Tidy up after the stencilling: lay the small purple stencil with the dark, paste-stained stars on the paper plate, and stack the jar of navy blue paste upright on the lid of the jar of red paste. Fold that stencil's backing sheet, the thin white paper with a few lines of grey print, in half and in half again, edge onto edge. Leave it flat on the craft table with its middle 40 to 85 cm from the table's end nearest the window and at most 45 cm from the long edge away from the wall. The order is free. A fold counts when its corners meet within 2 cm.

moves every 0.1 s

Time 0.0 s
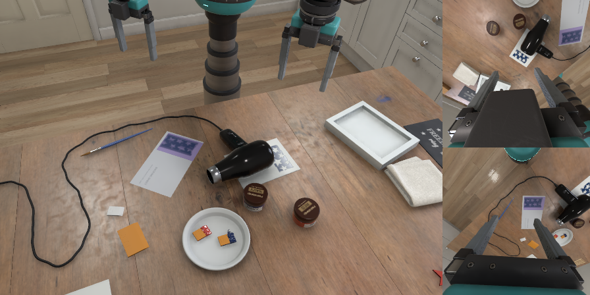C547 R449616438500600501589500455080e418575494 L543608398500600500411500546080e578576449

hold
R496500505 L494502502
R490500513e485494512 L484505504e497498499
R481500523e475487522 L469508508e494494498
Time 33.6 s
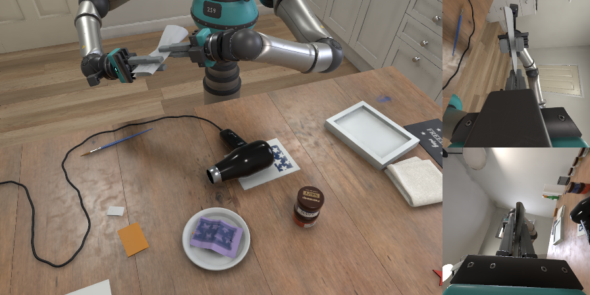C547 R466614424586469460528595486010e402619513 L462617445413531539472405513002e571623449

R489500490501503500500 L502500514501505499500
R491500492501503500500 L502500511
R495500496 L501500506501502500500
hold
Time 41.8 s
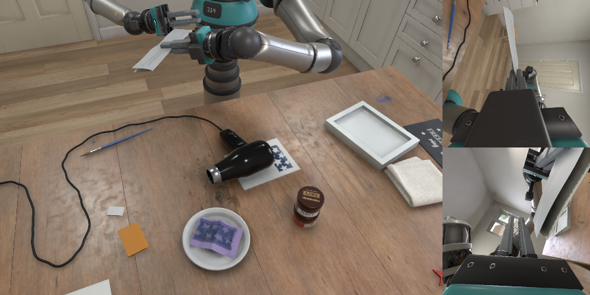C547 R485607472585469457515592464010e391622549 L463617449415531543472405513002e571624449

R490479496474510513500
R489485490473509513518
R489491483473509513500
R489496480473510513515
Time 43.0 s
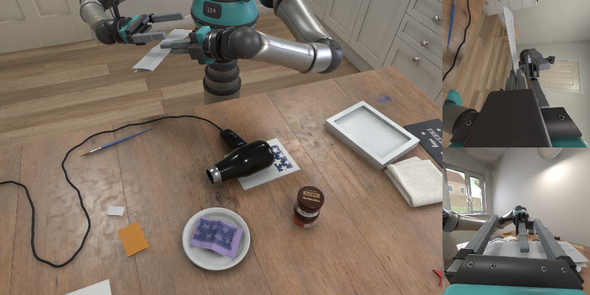C547 R471603448585469457457507410080e394627536 L463617449415531543472405514002e571624449

R498515487492504504500
R502521491495503502500
R506524493
R507525495
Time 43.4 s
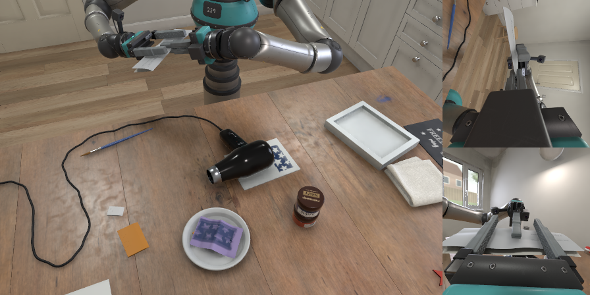C547 R473612444584469457454500411080e397632532 L463617449415531543472405514002e571624449

R507526496e507510496
R507525496500500500490
R506521497 L500500500502503499500
R505517498500500501490 L500500501504507498500
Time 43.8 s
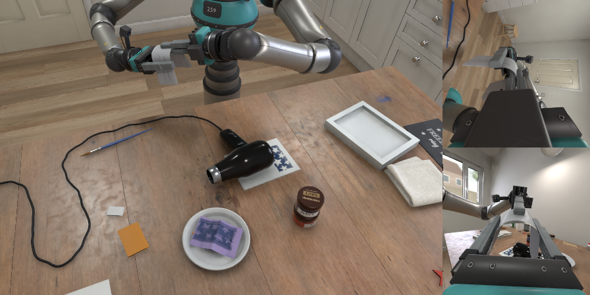C547 R475621443585468457455500411070e401637531 L463617449416531545472405513002e570624448

R504515497500500501490 L500500502505509498500
R505515497500500500490 L501500502505510498500
R505515498500500500490 L501500501505509498500
R503513499500500500490 L501500501504507498500
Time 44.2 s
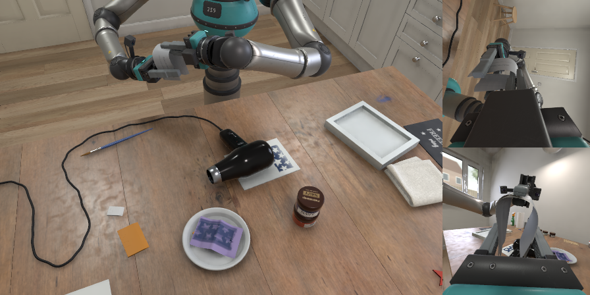C547 R478629441585469457455499411046e403641530 L463617449425529560470405509002e563624446

R502508499501500500490 L501500501502504499500
R501502499500500500490
R500499500500500500500
hold
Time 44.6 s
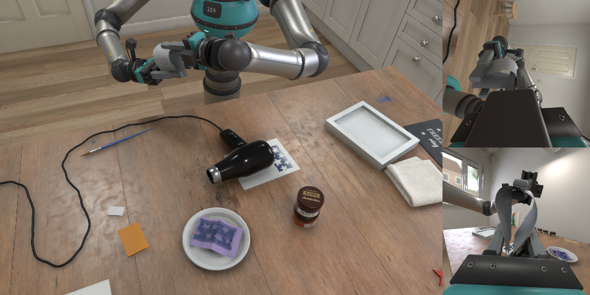C547 R478630441585469457455500411035e404642530 L463617449427529562470405509002e561624445

R500500500
R500500500500500500490
R500500500500500500490
R500500500500500500490
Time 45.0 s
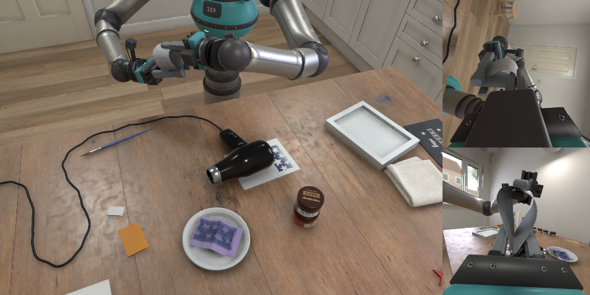C547 R478630441585469457455500411025e404642530 L463617449427529562470405509002e561624445

R500500500500500500490
R500500500500500500490
R500500500500500500493
hold
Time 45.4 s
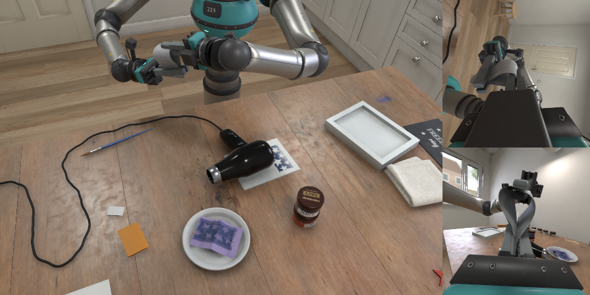C547 R478630441585469457455500411006e404642530 L463617449427529562470405509002e561624445

R500500500500500500497
hold
R500500500500500500505
hold
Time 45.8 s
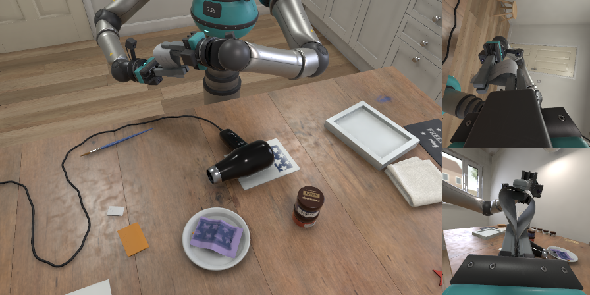C547 R478630441585469457455500411004e404642530 L463617449427529562470405509002e561624445

hold
R500500500500500500495
hold
hold
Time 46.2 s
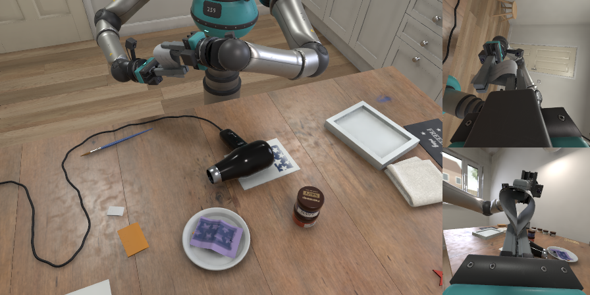C547 R478630441585469457455500411002e404642530 L463617449427529562470405509002e561624445

hold
hold
hold
L500500500500500500515
L500500500500500500510
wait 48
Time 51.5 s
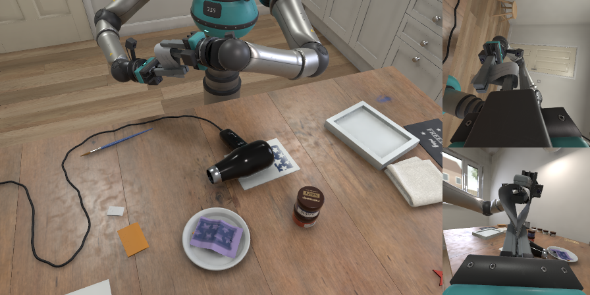C547 R478630441585469457455500411002e404642530 L463617449427529562470405509012e561624445

L504498496
L513494489
L520492484502499498505
L523492482505497496500
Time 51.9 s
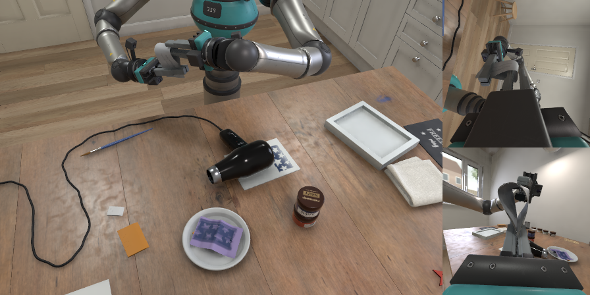C547 R478630441585469457455500411002e404642530 L468615445427529562469405508016e563623445

L520494487513493491512
L514498495524488485500
L509501501531484480514e524492508
L507502502533482478500
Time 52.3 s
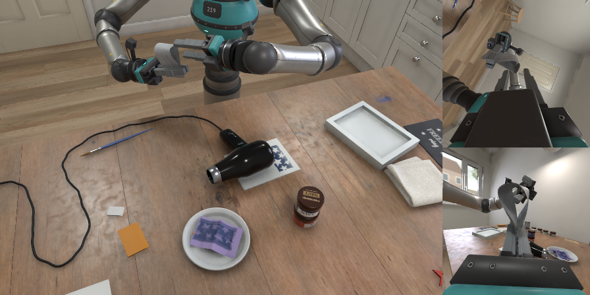C547 R478630441585469457455500411002e404642530 L475614442423526558451418472037e571620448

L506502501533482478515
L502504501532482479500
L498505500532483479516
L498506500532483479500
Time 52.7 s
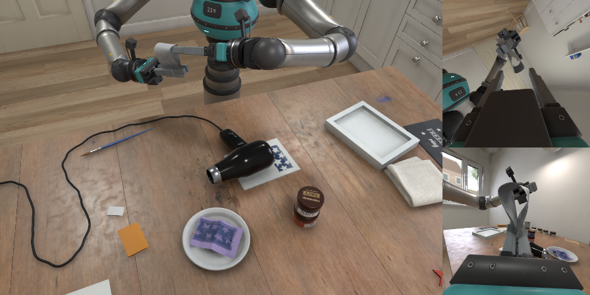C547 R478630441585469457455500411002e404642530 L476615442417527549444462426061e579616451

L494507501527485482509
L488508505520489487500
L479509509512493492500
L472511513505497496500
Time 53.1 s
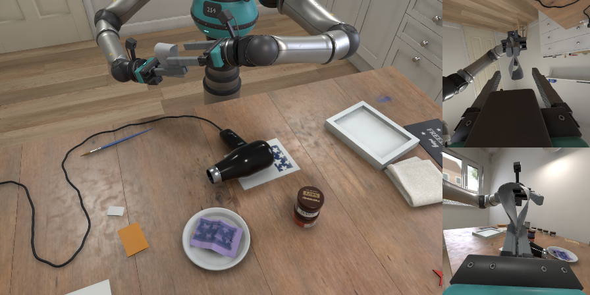C547 R478630441585469457455500411002e404642530 L471619444415531543454499411070e580615451

L470511515e484503491
L473509514e485502492
L482506509500500500476
hold
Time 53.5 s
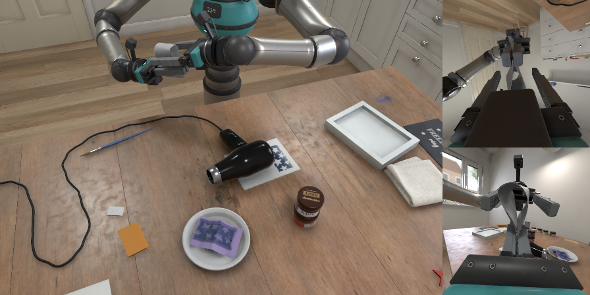C547 R478630441585469457455500411002e404642530 L460623450415531543455500411068e573616448

L499501500
hold
L500500500
hold
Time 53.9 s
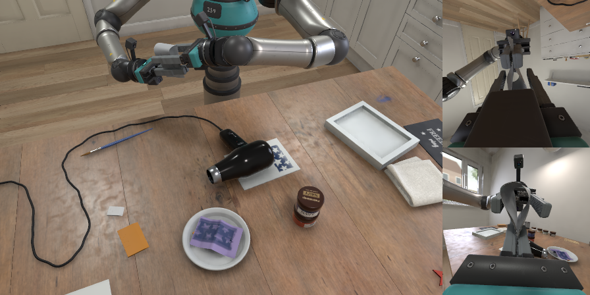C547 R478630441585469457455500411002e404642530 L459623450415531543455500411046e573616448

L500499500500500500489
L499497500
L499496501500500500480
L499495501
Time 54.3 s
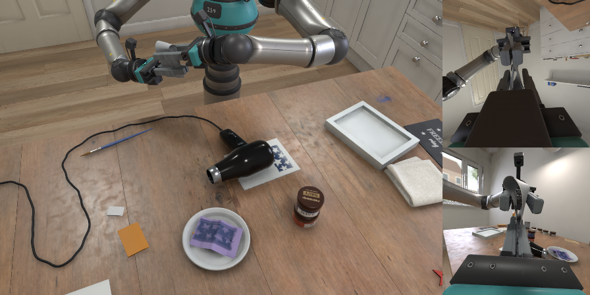C547 R478630441585469457455500411002e404642530 L459622451415531543455500411023e572616447

L499494501500500500490
L498493501500500500490
L497492501500500501492
L497489501
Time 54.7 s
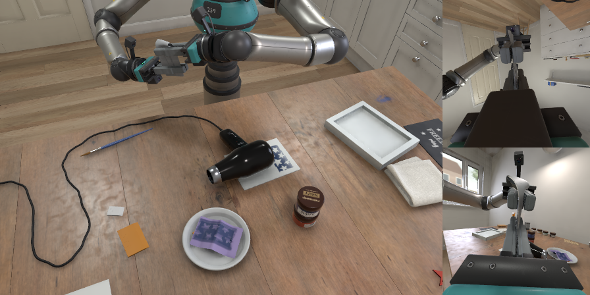C547 R478628441585468457455500411002e403642530 L459620451415531543455501411007e572615447

L496487501500500501497
L495485502
L495485502500500501504
hold
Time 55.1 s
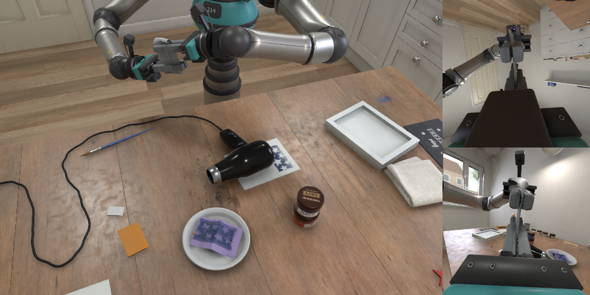C547 R477627441585468457455499411002e403641530 L458619451416532543455501411003e571614446

L497488502500500502495
L498491501
hold
hold
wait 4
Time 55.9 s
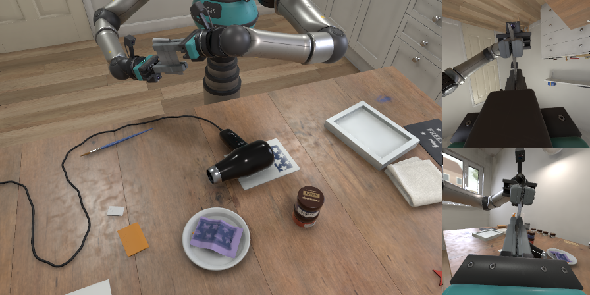C547 R477627441585468457455499411002e403641530 L458618451416532543455501411002e571614446

L500500500500500500500
hold
hold
hold
L500500500500500500500
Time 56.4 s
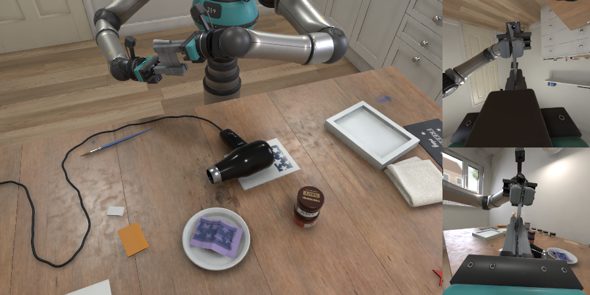C547 R478628441585468457455500411002e403641530 L458619451416532544455502411002e571614447

hold
hold
hold
hold
L500500500
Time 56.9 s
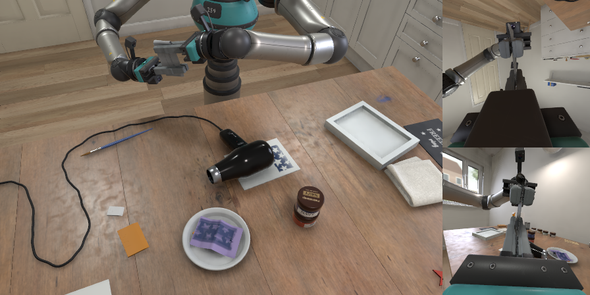C547 R478629441585469457455500411002e404642530 L458619451416532544455502411002e571615447

hold
hold
hold
L500499500500500500524
hold
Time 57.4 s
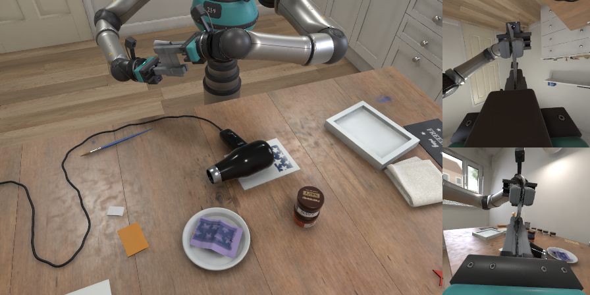C547 R478629441585469457455500411002e404642530 L458619451416532544455502411003e571615447

L500500500
hold
hold
hold
hold
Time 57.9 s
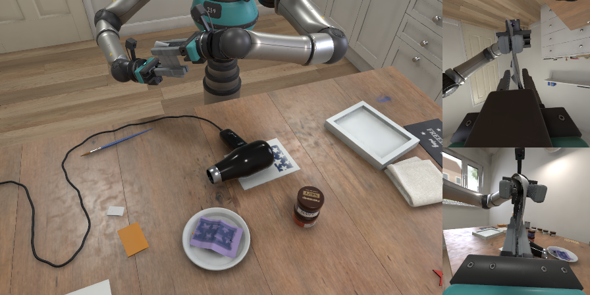C547 R478630441585469457455500411002e404642530 L458619451416532544455502411026e571615447

L497490501499500501505
L494480502498500502500
L494482503
L496490502499500501500
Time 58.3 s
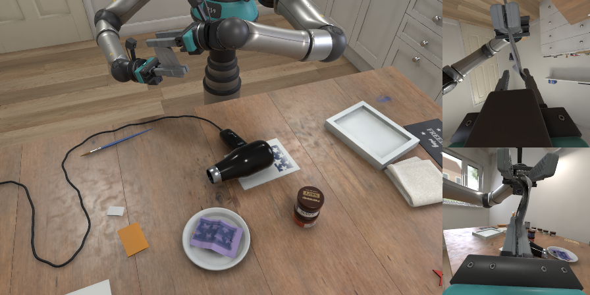C547 R478630441585469457455500411002e404642530 L456613452415531543455499411031e570613446

L498496501
hold
hold
L500500500500500500476
hold
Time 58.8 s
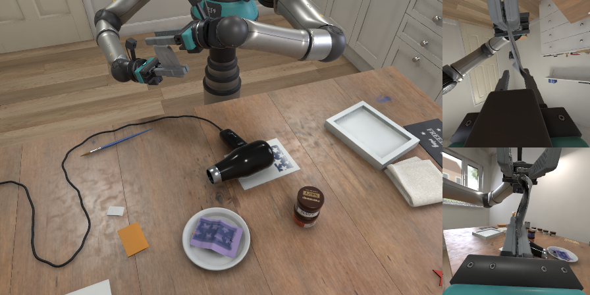C547 R478630441585469457455500411002e404642530 L456612452415531543455498411029e569612445

hold
hold
hold
hold
L500500500500500500495
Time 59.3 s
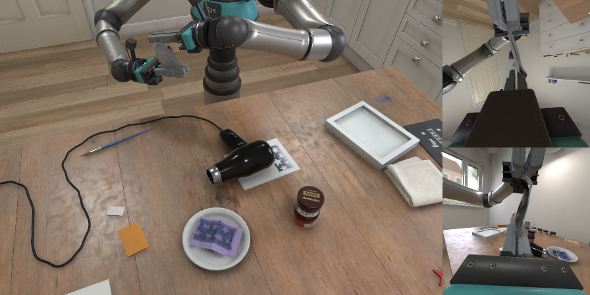C547 R478630441585469457455500411002e404642530 L456612452415531543455498411004e569612445

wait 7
L500500500500500500540
L500500500500500500540
L500500500500500500540
L500500500500500500540
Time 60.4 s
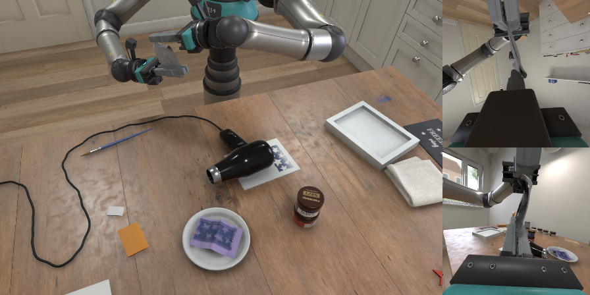C547 R478630441585469457455500411002e404642530 L456612452415531543455498411000e569612445

L500500500500500500540
L500500500500500500540
L500500500500500500538
hold
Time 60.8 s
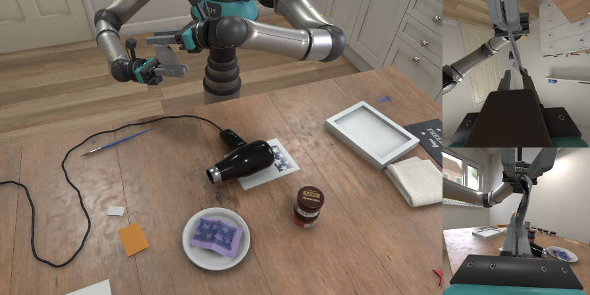C547 R478630441585469457455500411002e404642530 L456612452415531543455498411028e569612445

hold
hold
hold
hold
L501502499
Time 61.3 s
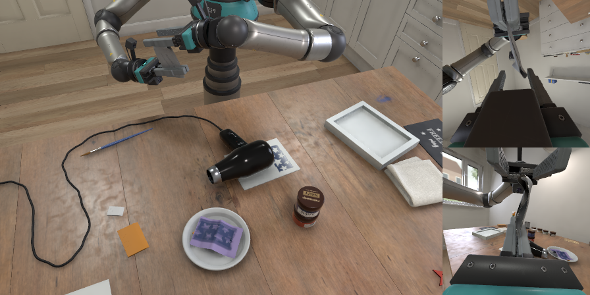C547 R478630441585469457455500411002e404642530 L456612452415531543455498411048e569612445

L502506499501500500500
L503509499
L503509499501500499500
L502507499
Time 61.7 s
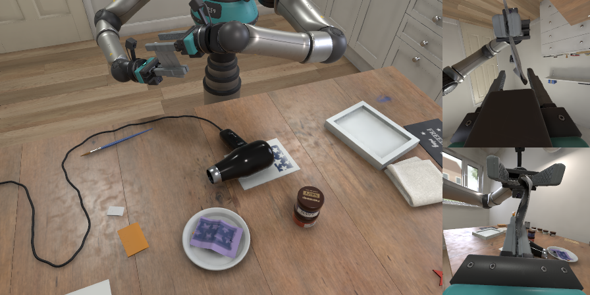C547 R478630441585469457455500411002e404642530 L457615452415530543454500411048e570614446

hold
hold
L500500500500499500460
L500500500500500500460
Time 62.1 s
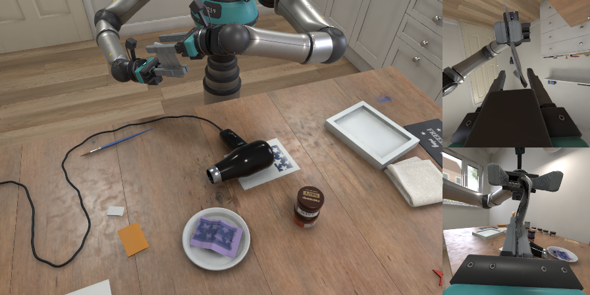C547 R478630441585469457455500411002e404642530 L457616452415531543455500411044e570614446

L500500500500500500463
hold
hold
hold
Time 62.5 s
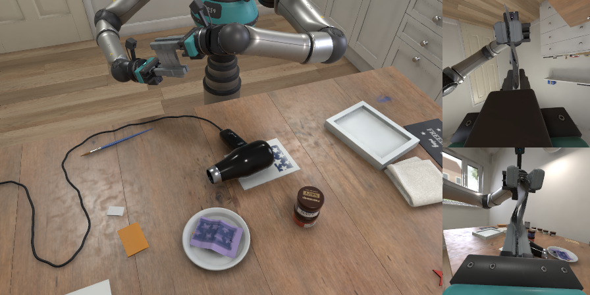C547 R478630441585469457455500411002e404642530 L457616452415531543455500411008e570614446

hold
hold
hold
hold
L500500500500500500495
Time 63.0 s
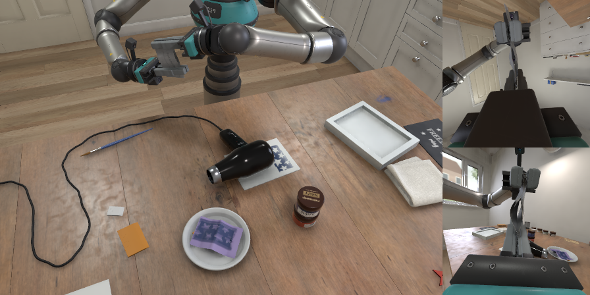C547 R478630441585469457455500411002e404642530 L457616452415531543455500411004e570614446

hold
hold
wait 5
R500500500500500500530
hold
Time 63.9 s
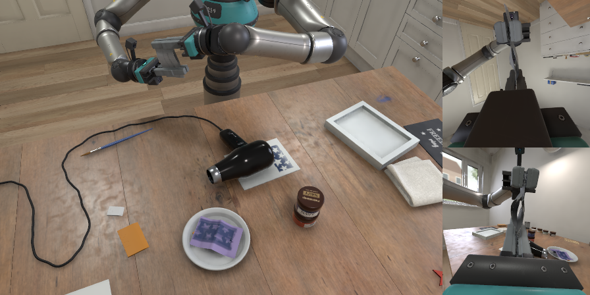C547 R478630441585469457455500411004e404642530 L457616452415531543455500411002e570614446

hold
hold
hold
hold
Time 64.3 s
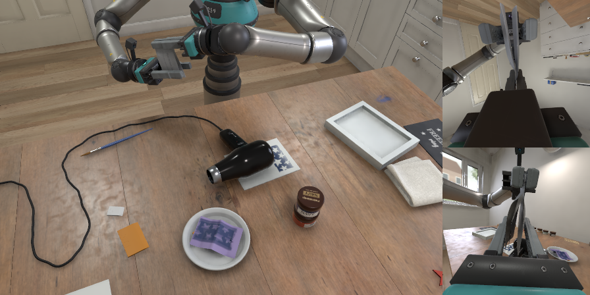C547 R478630441585469457455500411032e404642530 L457616452415531543455500411002e570614446

R496501502
R488504506
R477508511500500500505 L505499497499500500500
R467512516 L513496493497499499500
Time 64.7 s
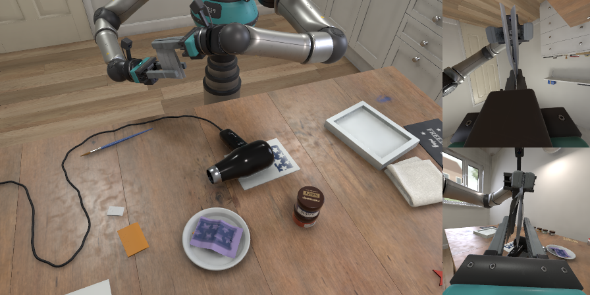C547 R473632444585469457454500411034e402642533 L458616451415531543455500411002e571614446

R462511522500500500506 L525496487493496496500
R460505528 L538499482488494494500
R462498532e486483532 L546505481484492493500
R466490535e486478534 L548513481481491491500
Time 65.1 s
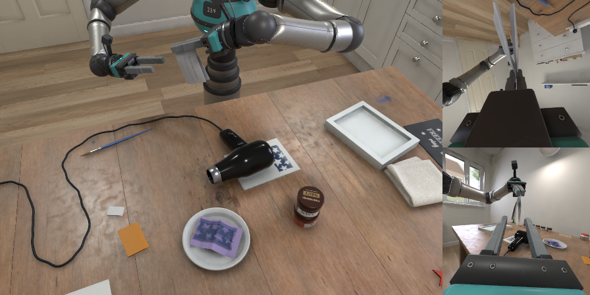C547 R455634456584469456454500411040e397637547 L473616444415543529463487408002e584609453

R470484536e488477534 L547518483480490490500
R473483535 L545522485480490490500
R478485529 L545523485480490490500
R485489521 L544522485480490490500
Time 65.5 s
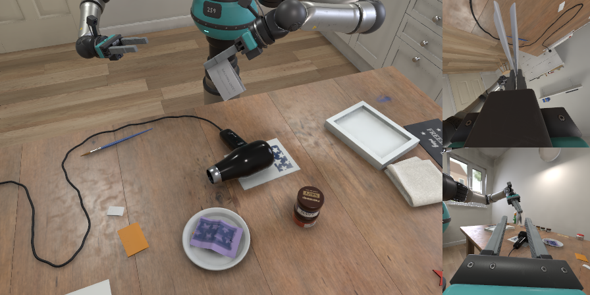C547 R443627471584469456454500411040e393627561 L493625436420560499473463411002e600603468

R492493513 L545522485480490490500
L545522485480490490500
L546521484480489490500e518488544
L547523483480489490500e514490543
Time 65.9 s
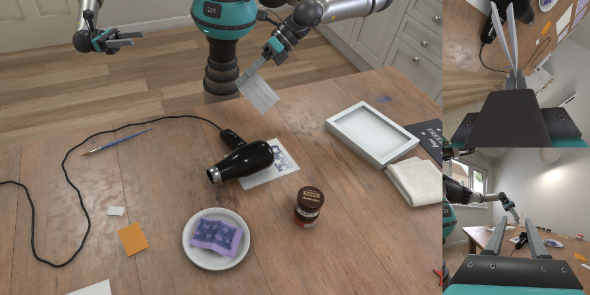C547 R441625474585469456454500411040e392624564 L513635429432566468480441422002e610598488

L546525484480490490500
L545528484481491490500
L544531484483492492500
L541533485485492493500
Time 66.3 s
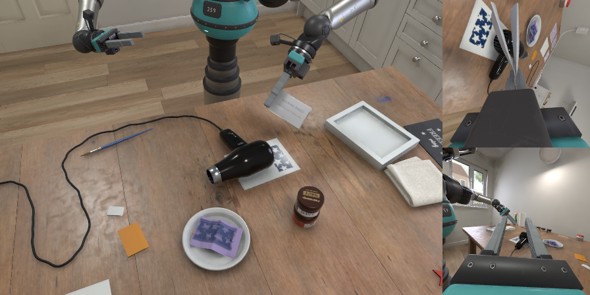C547 R441625474585469457454500411040e392624564 L533647422447561441481423439002e613594503

R500500500 L539535485487493493500
L537537485488494494500
L531537488490495495500
L522534493493496496500
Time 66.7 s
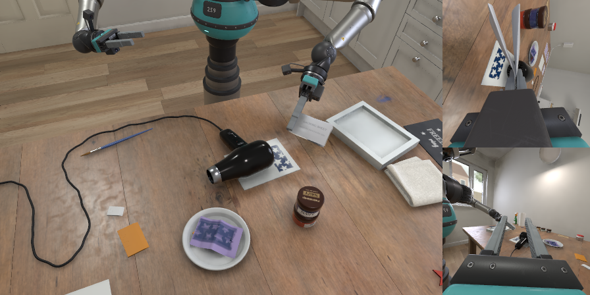C547 R441625474585469457454500411040e392624564 L549663416458552426479415452002e614607509

L514532498496498497500
L509530501498499498500
L505527502
L502524503
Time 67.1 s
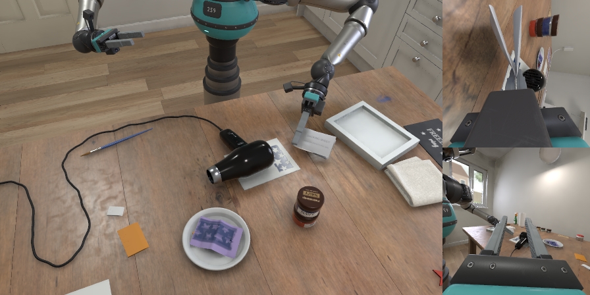C547 R441625474585469457454500411040e392624564 L553676416461550423478413455002e613619512

L501517503
hold
hold
L500500500
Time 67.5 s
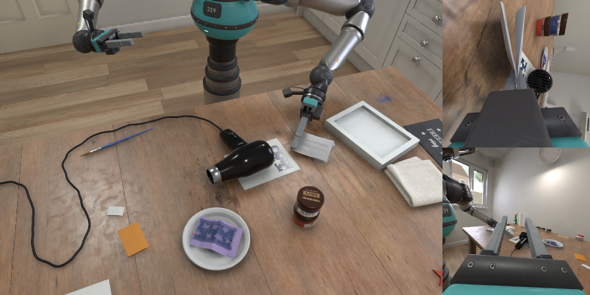C547 R441625474585469457454500411040e392624564 L554680416461550423478414455002e612622513

hold
L500498500500500500515
L501495502500500500514
L497495506500500500514
